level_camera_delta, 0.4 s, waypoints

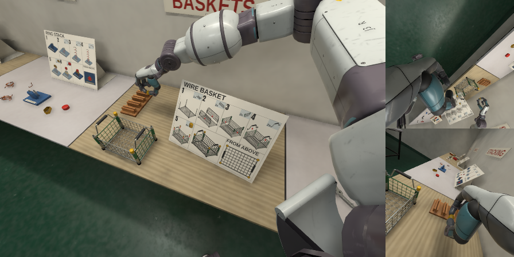R -221 478 618, -13 99 2, -89 -13 44, 2, tips 24 41 133, 27 72 135, 9 55 79. L -723 343 36, 69 -3 72, -6 -100 2, 5, tips 24 -40 133, 27 -76 136, 9 -54 93. Base. Head -27 51. Camera 1479, 0 77 63, 100 0 0

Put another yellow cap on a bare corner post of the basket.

R523501359499484499498t501503499i500497499m500499501 L500501500500500500501t500499500i500500500m500500500 B500500500
